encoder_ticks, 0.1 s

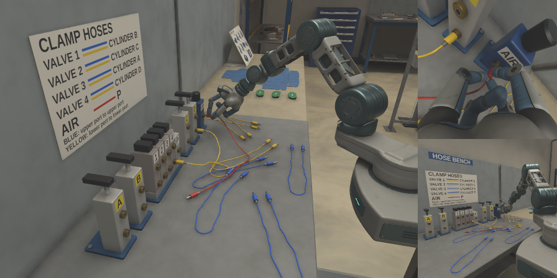R joints 47 -7 40 96 -25 8 64, 686 -372 77, 67 -2 -74, -3 -100 0, 3, tips 0 -12 156, 25 0 158, 0 10 157, 23 0 99. Torso joints 576. Base. Camera 406 831 606, 22 -86 -46, -97 -24 -1
2585,1969,2502,3139,1763,2138,2771,3,0,-12,156,25,0,158,0,10,157,23,0,99,576,0,0,2048

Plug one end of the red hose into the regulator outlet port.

2584,1968,2505,3135,1763,2137,2771,0,0,-11,159,24,0,158,0,5,155,23,0,99,576,0,0,2048
